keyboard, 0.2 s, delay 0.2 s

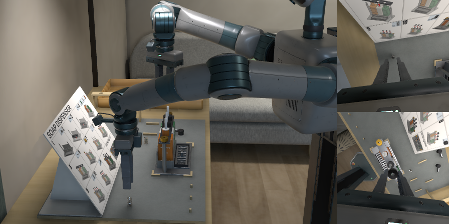R -16 569 1606, 0 100 0, -78 0 63, 32. L -127 728 1281, 0 100 0, 8 0 100, 28. Base. Camera 1661, 0 37 93, 100 1 0

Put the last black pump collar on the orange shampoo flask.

R> s20 q8 x32
